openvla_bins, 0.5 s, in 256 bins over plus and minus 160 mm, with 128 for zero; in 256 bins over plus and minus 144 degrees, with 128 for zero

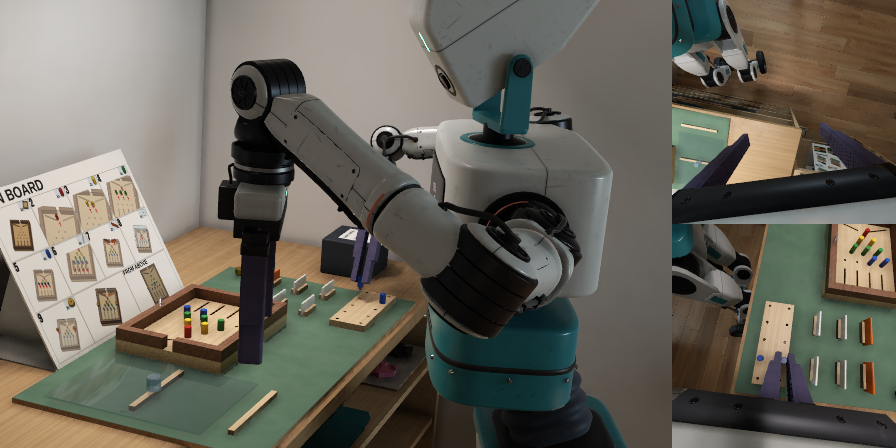R 48 99 2107, -21 97 -9, -93 -16 34, 10. L -86 112 1211, -7 96 27, -2 27 -96, 128. Base. Camera 733, 7 -96 -27

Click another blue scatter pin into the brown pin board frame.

67 115 71 128 128 128 1 128 128 128 128 128 128 255 128 128 128
